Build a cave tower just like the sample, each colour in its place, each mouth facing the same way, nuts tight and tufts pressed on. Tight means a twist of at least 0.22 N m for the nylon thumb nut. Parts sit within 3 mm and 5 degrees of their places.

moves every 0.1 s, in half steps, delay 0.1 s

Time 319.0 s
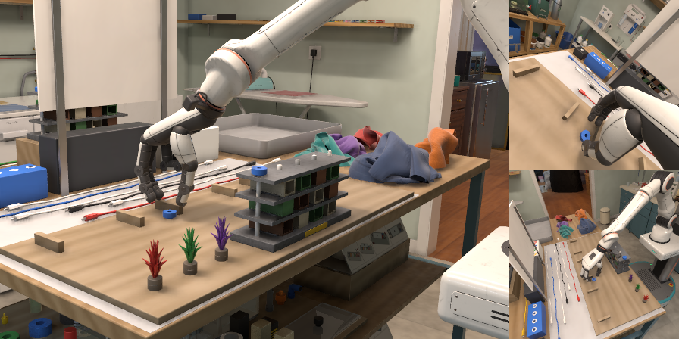C514 R459583530500600500413500549044t521534677i534599678m509599678r486557594l469555585e573467483

R506536502
R506538499
R503524500500500500500
R503510500
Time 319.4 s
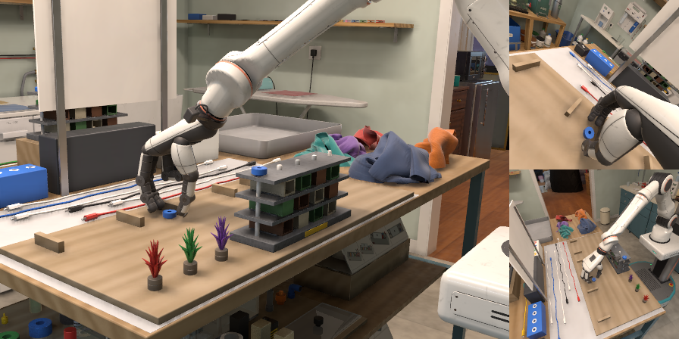C514 R460589530500600500413500549044t521534677i534599678m509599678r486557594l469555585e571469484

hold
Rt500505500i500493500m500495500
Rt500511500i500488500m500489500
Rt500512500i500487500m500488500
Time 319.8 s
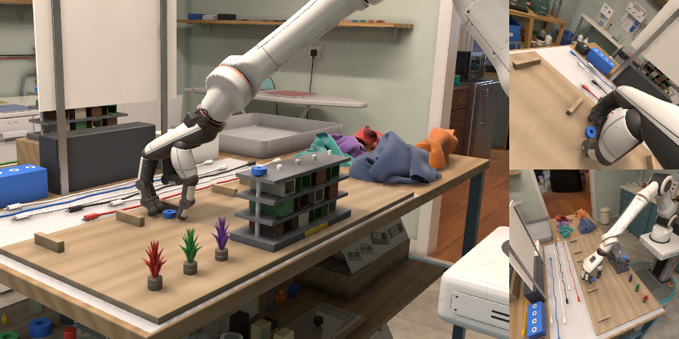C514 R460590530500600500413500549040t521535677i534595678m509596678r486557594l469555585e571469484

R502502501t500514500i500488500m500488500
Rt500513500i499493500m500495500
Rt500509499m500495500
Rt501508497i499497499m500499499
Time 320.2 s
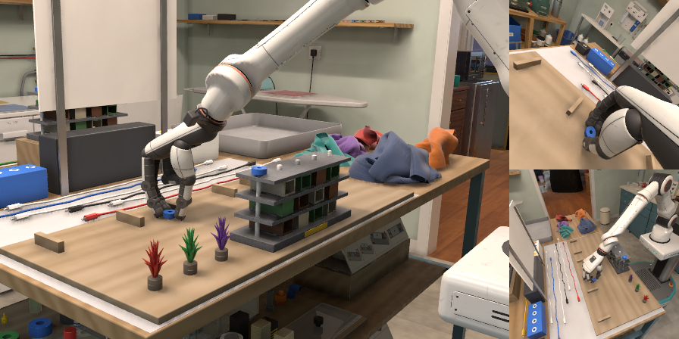C514 R460590530500600500413501549021t521542679i534582679m509584678r486557594l469555585e571469484

Rt501512496i499495498m500497498r500500497l501500498
Rt501516495i499493497m500495497r500500496l501501496
Rt501517496i499494498r500500496
Rr500500496l501501496
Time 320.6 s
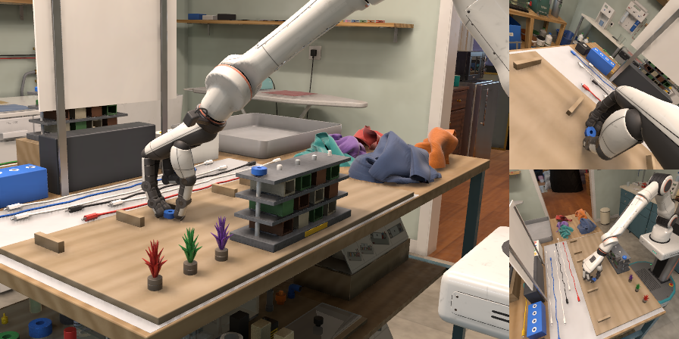C514 R460590530500600500413501549018t521542677i534581678m509583677r486557590l470556582e571469484

Rr500500496l501501497
Rr500501496l501501497
Rr500501496l500501497
hold
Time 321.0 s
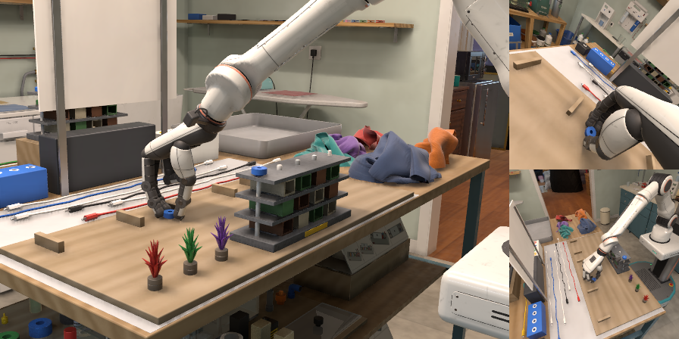C514 R460590530500600500413501549018t521543677i534581678m509583677r486558586l470557577e571469484

R505490504r499501496l500501497
R512466504
R531444508t502514496m500494498r500501497l500501497
R560440517500502500500i499493498r500502498
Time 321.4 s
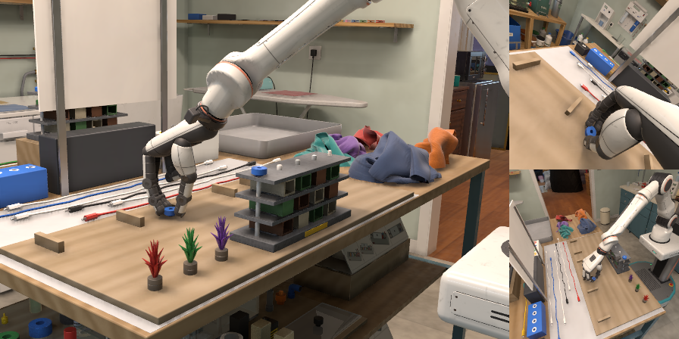C514 R461586530500600500413500549018t520544677i534582678m509584678r486558581l469559574e575466483

R582448523
R595450526500502500500
R600450526m499493497r499502499
R600452526500502497500
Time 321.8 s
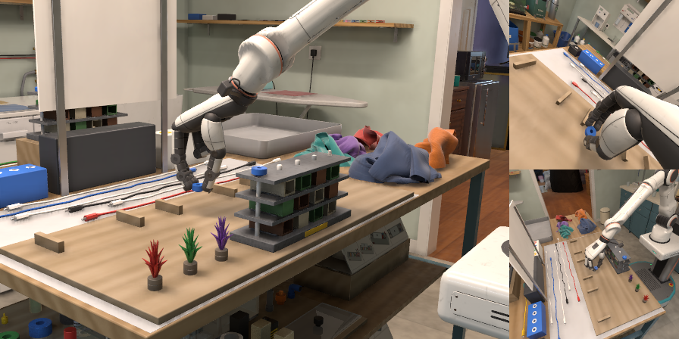C514 R479574535499600501414499551018t520544677i534582679m509585678r486560580l469559572e592457479

R600452526498504496500
R601450528
R600450526500502497500
R600452526500502497500
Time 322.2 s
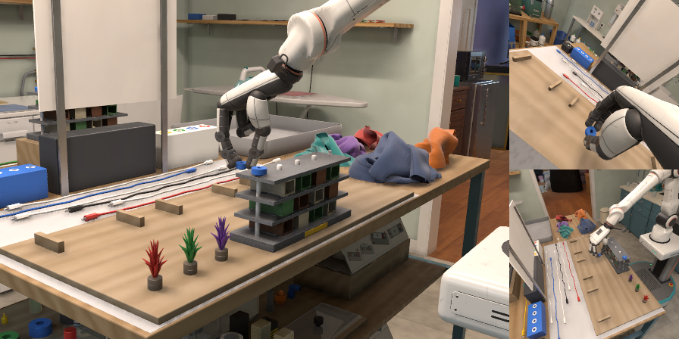C514 R501563541499600500415499553017t520544677i534582679m509585678r485561579l469559572e608452473

R601456528498502496500
R605462530498502496500t503513497
R607470530500502497500
R607478527500502497500
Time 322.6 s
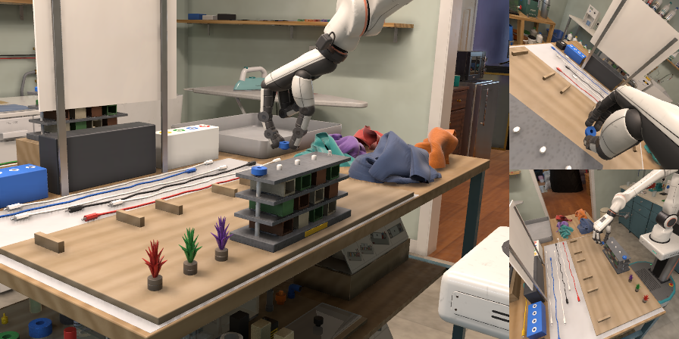C514 R523555547499600500416499554017t521544677i534582679m509584678r485561579l469559572e621450463

R601484528498502496500
R585490523498502496500
R555496513
R521504498
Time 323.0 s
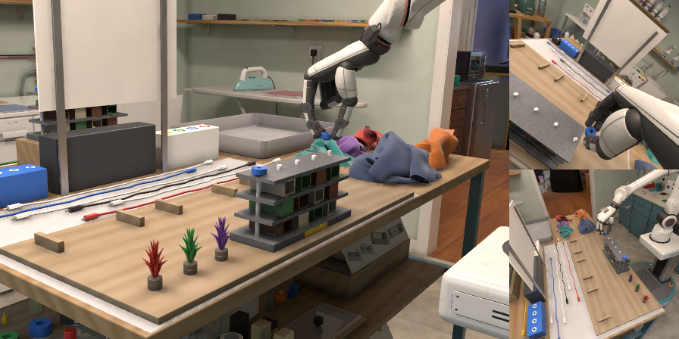C514 R542551553498600500417499556017t521544677i534582679m509584678r485561579l469559572e625450457

R500508493
R494506491
R496504495
R498502496
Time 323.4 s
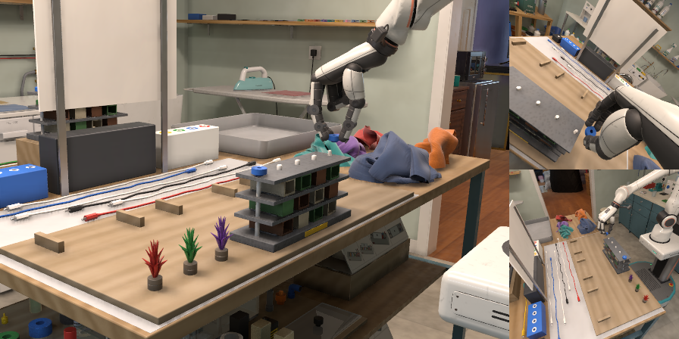C514 R543553551500600500417500556017t521544677i534582679m509584678r485561579l469559572e625450457

hold
hold
hold
hold
R496498489
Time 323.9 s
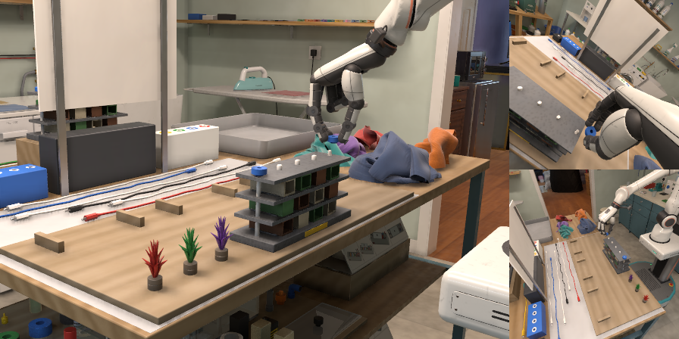C514 R543553551500600500417500555017t521544677i534582679m509584678r485561579l469559572e625450457

R491500478
R490502473
R492504477
R493504485
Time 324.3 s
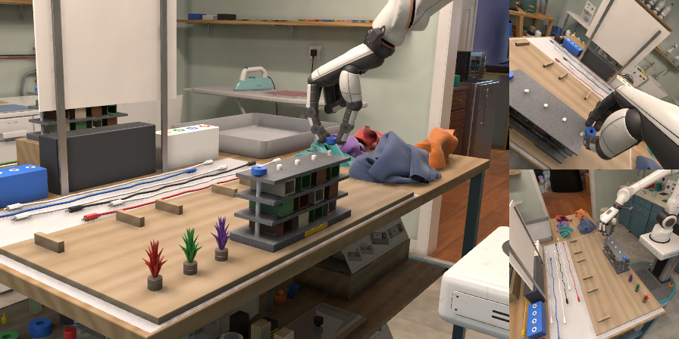C514 R541554546500600500417500555017t521544677i534582679m509584678r485561579l469559572e627451455

R496506492
R498506496
R501506498
R503506500
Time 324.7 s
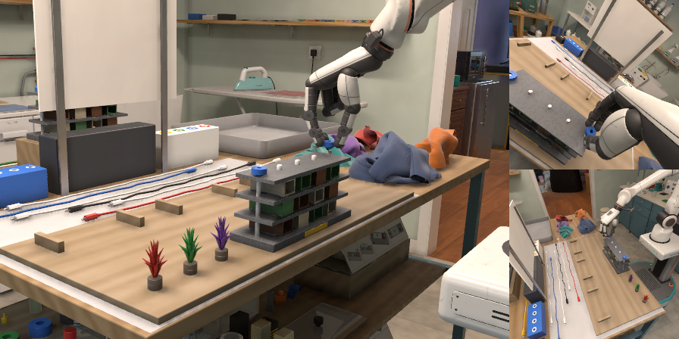C514 R540555545500600500417500555017t521544677i534582679m509584678r485561579l469559572e627451455

R502508501i498492497
R500508500
R500510500
Rt502510498i499494498m500495498
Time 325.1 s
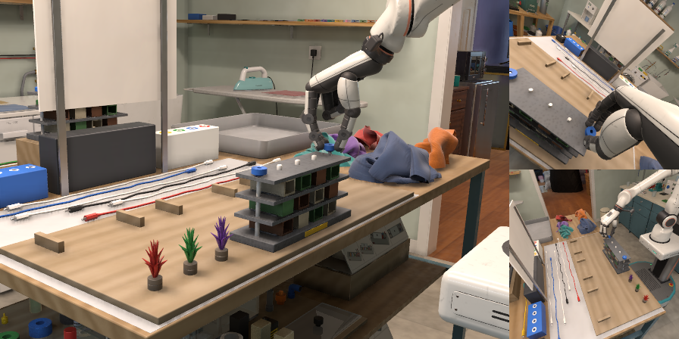C514 R540557545500600500417500555017t521544677i534581678m509584678r485561579l469559572e626450456

hold
hold
Ri498495498
R500498500500504500500t502512497i498494498m500495498
R501500498500516500500t503516496i498493497m500493497
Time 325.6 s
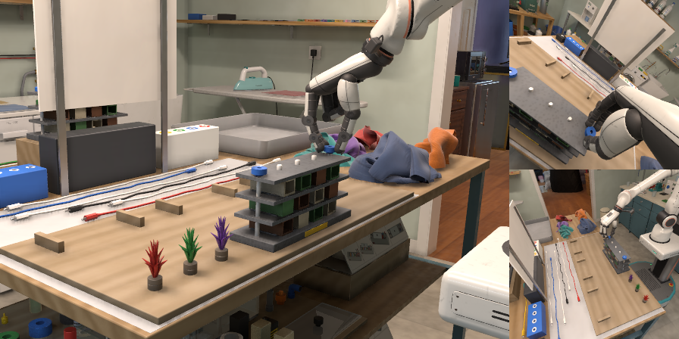C514 R540557545500600500418500557018t521543677i534581678m509584678r485561579l469559572e626450456

R503502500500528500500
R503500500500532500500t504518495i498492497m499492497
R501500498500532500500t504519495i498491497m499491496
R500500500500532500500t504521494i498489497m500490496
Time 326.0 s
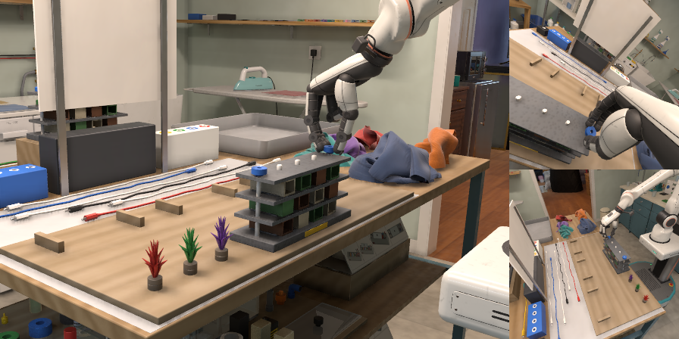C514 R540558545500600499432500573017t521544677i534581678m508584678r485561579l469559572e629451454

R500500500501532498500m500490496
R500500500501532498500
R500500500501532498500
R500500500500536500500
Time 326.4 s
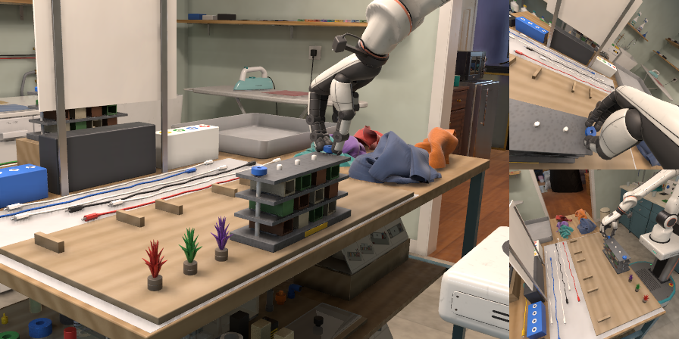C514 R540558545500600499452500588016t520544677i534580678m509584678r485561579l469559572e630451455

R500500500500544500500
R500500500501550498500
R498500499501554498500
R498500499501560498500
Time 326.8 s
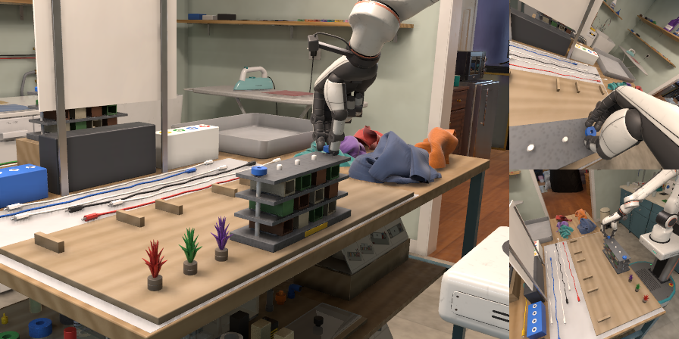C514 R540558545499600500487500599016t519545677i534580678m509584678r485561579l469559572e627450459

R500502500498576499500
R499502502498592499500
R497502500497600498500
R497502500497606498500
